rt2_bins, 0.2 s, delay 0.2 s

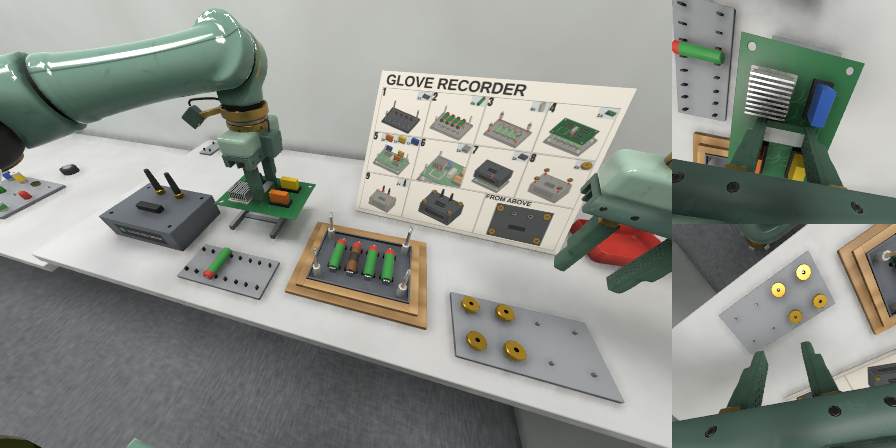R 452 -218 972, 0 0 -100, 34 94 0, 38. L 548 253 927, 0 0 -100, 100 0 0, 39. Base. Camera 235 22 1187, 68 19 -70, 27 -96 0

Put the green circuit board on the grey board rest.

0 128 128 128 128 128 128 166 131 137 111 128 128 128 254 128 128 128
